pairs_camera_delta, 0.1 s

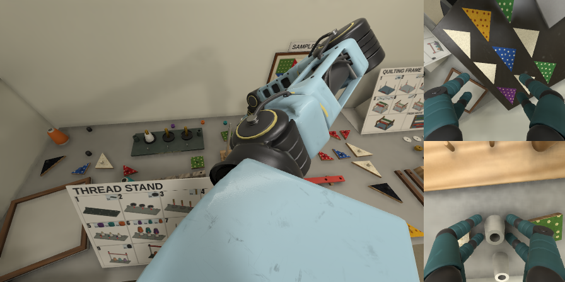R 176 -28 798, -1 61 79, -100 1 -1, 39, tips 18 -28 131, 19 27 131, -19 27 131, -19 -27 130. L -483 345 137, 0 61 79, -55 66 -51, 80, tips 18 48 131, 19 -48 131, -19 -49 131, -19 48 131. Base. Head -64 52. Camera 633, 0 -61 -79

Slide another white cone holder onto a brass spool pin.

R: position x=+0 y=+0 z=+0 grip=-6 thumb thumb_x=+0 thumb_y=+5 thumb_z=+0 index index_x=+0 index_y=-4 index_z=+0 middle middle_x=+0 middle_y=-4 middle_z=+0 ring ring_x=+0 ring_y=+4 ring_z=+0 | L: position x=+0 y=+0 z=+0 grip=+1 thumb thumb_x=+0 thumb_y=+0 thumb_z=+0 index index_x=+0 index_y=+0 index_z=+0 middle middle_x=+0 middle_y=+0 middle_z=+0 ring ring_x=+0 ring_y=+0 ring_z=+0 | base forward=+0 left=+0 turn_left=+0.0
